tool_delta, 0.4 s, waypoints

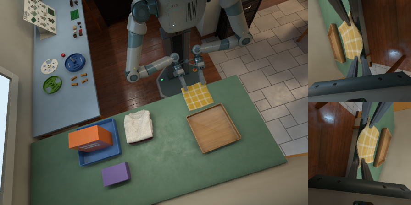R 54 1224 607, 29 61 -73, 22 -79 -57, 13. L 187 1223 648, 15 62 -77, -13 79 61, 13. Base. Camera 1244, -15 91 38, 99 16 0

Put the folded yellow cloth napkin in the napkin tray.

R500495499500500500492 L499503500500500500497 B500500500
